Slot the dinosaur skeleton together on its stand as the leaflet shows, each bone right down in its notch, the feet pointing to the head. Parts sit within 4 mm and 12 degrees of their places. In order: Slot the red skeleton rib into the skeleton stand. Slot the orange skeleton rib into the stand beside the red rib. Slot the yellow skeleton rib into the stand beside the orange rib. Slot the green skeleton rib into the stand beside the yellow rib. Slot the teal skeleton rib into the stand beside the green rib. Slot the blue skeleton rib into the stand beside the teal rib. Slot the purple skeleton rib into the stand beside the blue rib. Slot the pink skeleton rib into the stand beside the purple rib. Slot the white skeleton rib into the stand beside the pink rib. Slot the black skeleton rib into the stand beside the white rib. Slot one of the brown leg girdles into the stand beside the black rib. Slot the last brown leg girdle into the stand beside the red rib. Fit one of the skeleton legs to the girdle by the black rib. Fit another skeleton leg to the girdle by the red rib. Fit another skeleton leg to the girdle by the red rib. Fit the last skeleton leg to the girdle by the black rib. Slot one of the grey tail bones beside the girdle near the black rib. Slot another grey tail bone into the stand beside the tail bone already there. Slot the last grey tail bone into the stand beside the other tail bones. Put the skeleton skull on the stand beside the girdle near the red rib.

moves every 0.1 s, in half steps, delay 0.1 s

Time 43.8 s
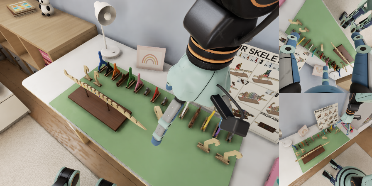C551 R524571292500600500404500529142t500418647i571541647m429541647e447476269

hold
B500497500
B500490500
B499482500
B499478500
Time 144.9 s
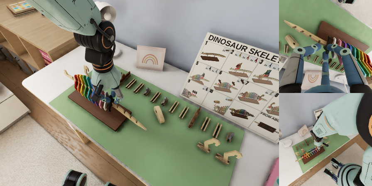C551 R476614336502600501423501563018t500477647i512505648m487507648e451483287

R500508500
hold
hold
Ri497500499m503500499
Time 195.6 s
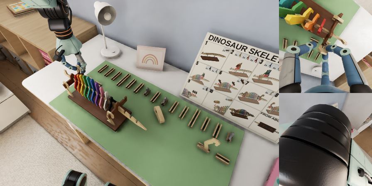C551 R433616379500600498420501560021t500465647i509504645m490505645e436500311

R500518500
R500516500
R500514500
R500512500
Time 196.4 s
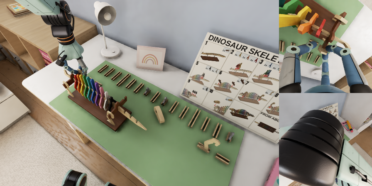C551 R433621379500600498421501561021t500465647i509504645m490505645e436503314

hold
R500506500
R500512500
R500514500
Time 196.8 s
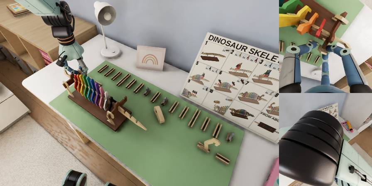C551 R433622379500600498421501561021t500465647i509504645m490505645e436503314

R498512499
hold
R500502500
hold
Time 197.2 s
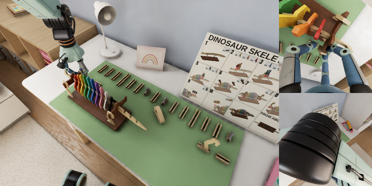C551 R433624379500600498421501561021t500465647i509504645m490505645e436504315

hold
Ri503501500m497501500
hold
Ri502502500m498502500
Ri502502500m498502500
Ri502502500m497502500
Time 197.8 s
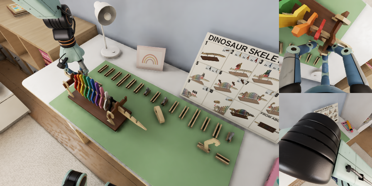C551 R433624379500600498421501561025t500465647i511505645m488506645e436504315

Ri504503501m496503501
Ri504503502
Rm498502501
Rm499501501
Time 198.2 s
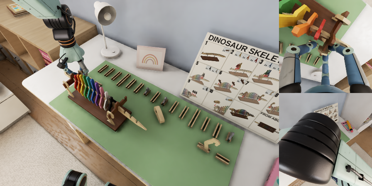C551 R433624379500600498421501561031t500465647i515508646m484509646e436504315

Ri501501500
hold
hold
R500482500i501501501
R500460500i502501501
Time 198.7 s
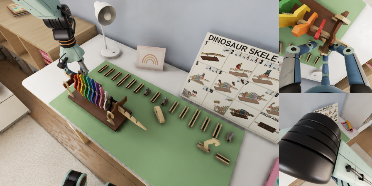C551 R433624379500600498421501561032t500465647i516509646m483509647e436504315

R501432498i501501500
R506412495498504499500
R528412483498518499500i499500500
R550430470500532500500
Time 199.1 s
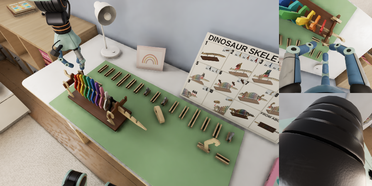C551 R434610379500600498421501562033t500465647i517510647m484509647e437497309

R566460459500544500500
R573488452498550499500
R576504452498552499500
R579508452500552500500
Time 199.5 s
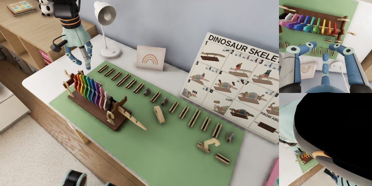C551 R449601369500600499448501585033t500465647i516510647m484509647e441490299

R579510452498552499500
R576508455498552499500
R575510456500552497500
R578510456500552497500
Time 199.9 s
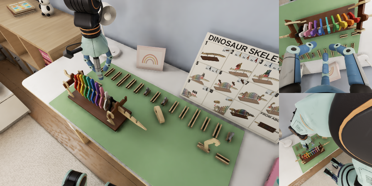C551 R466603359499600499486501599033t500465647i516510647m484509647e447487294

R580510457500550497500
R580510457501552498500
R575512456500552500500
R576512452498552499500
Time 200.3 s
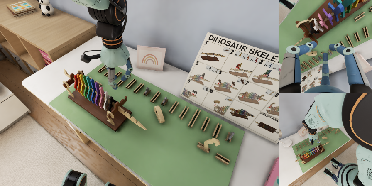C551 R483605349499600499525501597033t500465647i516510647m484509647e453486291

R577514450500552497500
R578512453500552497500
R576512455498550499500
R578512456501550498500
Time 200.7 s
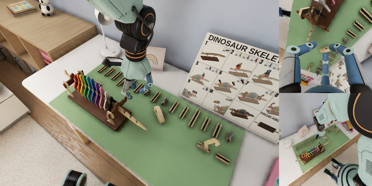C551 R501608339500600499561501579033t500465647i516510647m484509647e459487289

R580510453501552498500
R582508451500552497500
R579510452498552499500
R579510454498552499500
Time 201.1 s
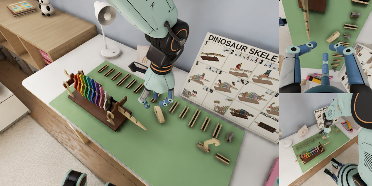C551 R518610328500600500587501550033t500465647i516510647m484509647e467489287

R578508456500550497500
R579506454501552498500
R576508455501552498500
R574510455498550499500
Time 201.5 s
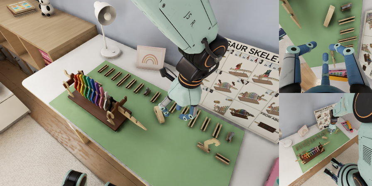C551 R536612318499600500599501511033t500465647i516510647m484509647e477493285

R572512454498550499500
R575514454501552498500
R576514452501552498500
R572514454498550499500
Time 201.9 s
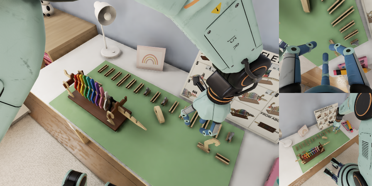C551 R552615308499600500596501472033t500465647i516510647m484509647e487498282

R566514459498544499500
R555516466501538498500
R534518481501524498500
R513516492498510499500
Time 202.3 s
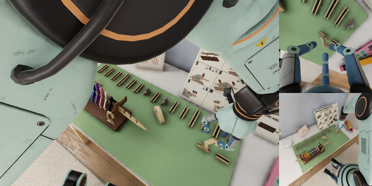C551 R565617300499600500584501445033t500465647i516510647m484509647e497505279

R501510498
hold
R500500500
hold
hold
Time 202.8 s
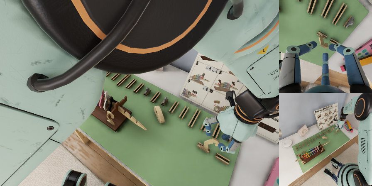C551 R566620299500600500581500442033t500465647i516510647m484509647e498507279

R501512498500498500500
R503524500
R503528500500498500500
R500526500
